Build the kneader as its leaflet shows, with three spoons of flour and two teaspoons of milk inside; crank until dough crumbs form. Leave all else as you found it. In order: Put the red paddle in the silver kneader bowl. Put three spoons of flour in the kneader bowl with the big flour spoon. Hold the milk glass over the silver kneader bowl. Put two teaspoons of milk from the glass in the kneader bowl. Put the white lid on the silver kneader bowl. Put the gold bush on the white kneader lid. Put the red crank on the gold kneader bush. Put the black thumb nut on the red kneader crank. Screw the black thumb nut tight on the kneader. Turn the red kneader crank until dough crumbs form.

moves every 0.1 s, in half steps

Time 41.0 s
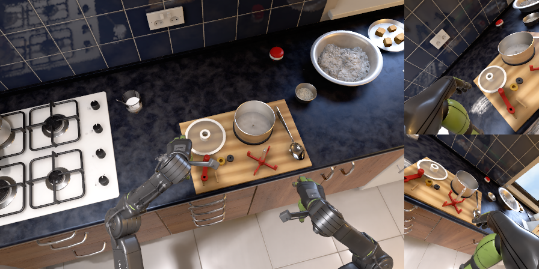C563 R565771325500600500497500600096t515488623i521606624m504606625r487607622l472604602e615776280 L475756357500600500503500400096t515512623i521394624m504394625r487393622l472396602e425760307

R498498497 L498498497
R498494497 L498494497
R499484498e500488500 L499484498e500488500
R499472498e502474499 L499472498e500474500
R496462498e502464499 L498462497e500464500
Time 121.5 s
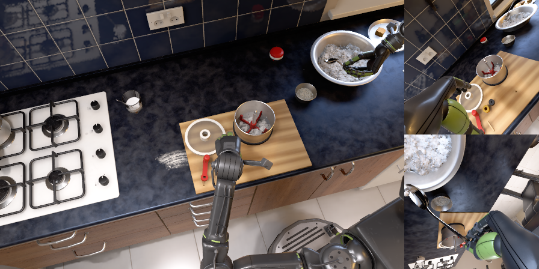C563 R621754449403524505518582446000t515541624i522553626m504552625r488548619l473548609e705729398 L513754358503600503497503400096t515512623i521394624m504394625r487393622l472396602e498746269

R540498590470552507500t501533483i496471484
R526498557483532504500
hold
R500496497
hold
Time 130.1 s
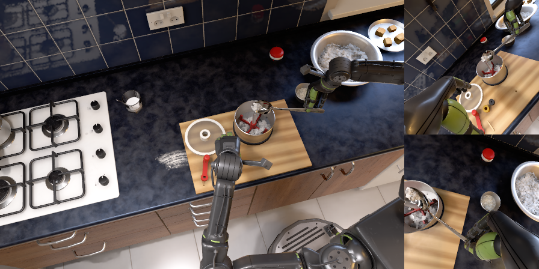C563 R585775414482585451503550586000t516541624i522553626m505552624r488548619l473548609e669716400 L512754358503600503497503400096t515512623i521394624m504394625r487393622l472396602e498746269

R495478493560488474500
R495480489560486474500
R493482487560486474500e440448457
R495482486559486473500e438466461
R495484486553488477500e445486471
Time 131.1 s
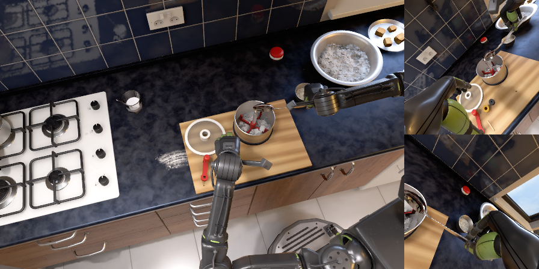C563 R584768415510600500500500600000t515541624i522552626m505552625r488549620l473548609e656704392 L512754358503600503497503400096t515512623i521394624m504394625r487393622l472396602e498746269

R513486518447514526500
R512488513449514524500
R511490512456512521500
R507492507475506513500
hold
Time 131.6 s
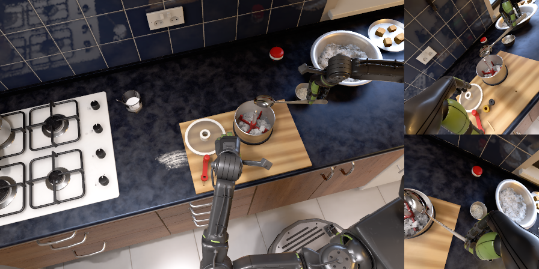C563 R586766418488591461506540591000t515541624i522552626m505552625r488548620l473548609e666712399 L512754358503600503497503400096t515512623i521394624m504394625r487393622l472396602e498746269

hold
hold
hold
R504498499
R506498501
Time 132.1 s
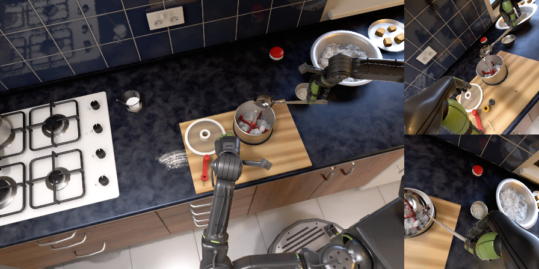C563 R586766417488591460506540591000t515541624i522552626m505552625r488548620l473548609e666712399 L512754357503600503497503400096t515512623i521394624m504394625r487393622l472396602e498746269

R506498501
hold
hold
R513476525
R526458550500496500500r501495497e504488495
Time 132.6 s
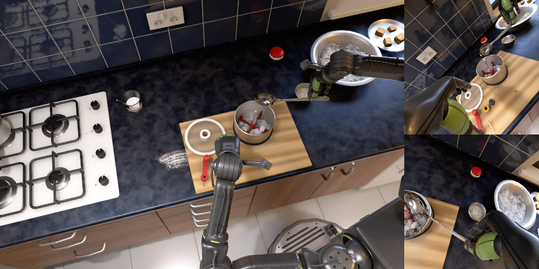C563 R588762421488591460506540591000t515541624i522553626m505552625r488548620l473548609e667712399 L512754357503600503497503400096t515512623i521394624m504394625r487393622l472396602e498746269

R541458547492478496500
R550472528487458492500
R554486520485448493500
R554494518485446496500
R555500515484444499500
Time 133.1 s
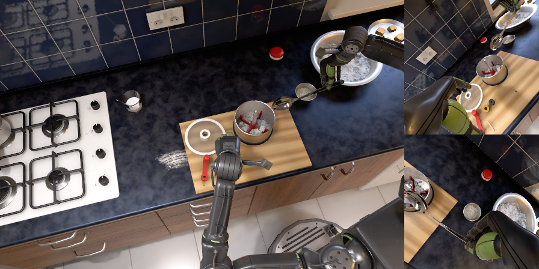C563 R602758428513585449472552581000t515541624i522553626m505552624r488548619l473548609e671714400 L512754358503600503497503400096t515512623i521394624m504394625r487393622l472396602e498746269

R557506514487444502500
R558510512488444504500
R558512512487446507500e525520507
R559516514488446511500e527520507
R562518515490446514500
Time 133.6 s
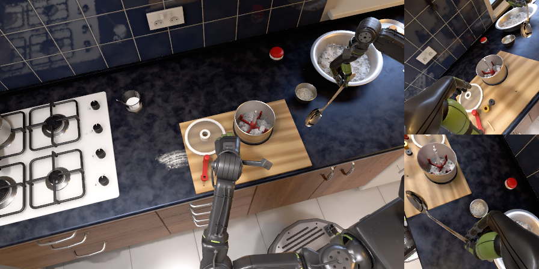C563 R618761432534581453433556549000t515541624i522553626m505552624r488548619l473548609e679721402 L512754358503600503497503400096t515512623i521394624m504394625r487393622l472396602e498746269

R561524513492446516500
R561530513491446519500
R561534513494446522500
R561536513497448524500
R563544512499450526500
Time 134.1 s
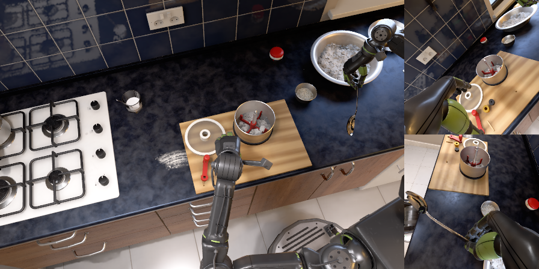C563 R635771436538587468409542506000t515541624i522553626m505552624r488548619l473548609e691731403 L512754358503600503497503400096t515512623i521394624m504394625r487393622l472396602e498746269

R556548509500454524500
R535530504500472514500e525514494
R512508499499490506500e506500498
hold
R499498498
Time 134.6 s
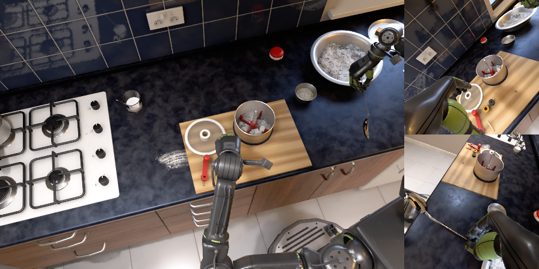C563 R641777438534590474406533490000t515541624i522552626m505552624r488548619l473548609e697735402 L512754358503600503497503400096t515512623i521394624m504394625r487393622l472396602e498746269

hold
B500501501
B504507510
B509518527
B515530544
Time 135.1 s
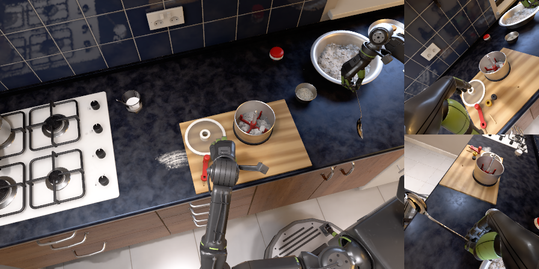C563 R629777438535591476407532485000t515541624i522552626m505552624r488548619l473548609e689735404 L505753351502600503503503400096t515512623i521394624m504394625r487393622l472396602e495746264

B518539556
B520542560
B518539556
B515531545
B510520530
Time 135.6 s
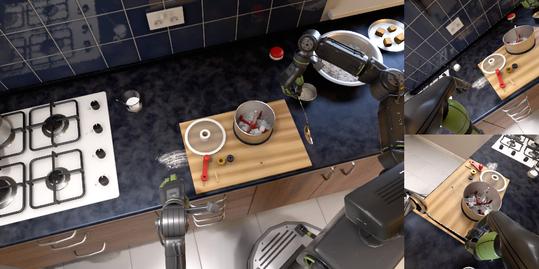C563 R574777431541590484412534467000t515541624i522553626m505552624r488548619l473548609e643735411 L470755321503600504523503403096t515512623i521394624m504394625r487393622l472396602e481746234

hold
hold
hold
hold
hold
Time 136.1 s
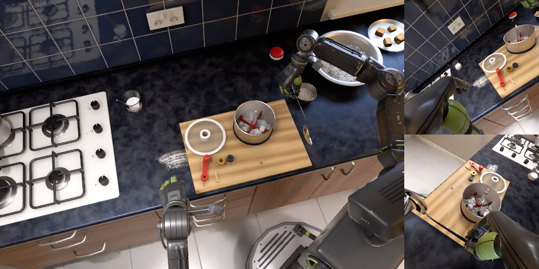C563 R575777432540590484412533466000t515541624i522552626m505552624r488548619l473548609e638735411 L472754321502600504523503403096t515512623i521394624m504394625r487393622l472396602e480746231

hold
hold
hold
hold
hold
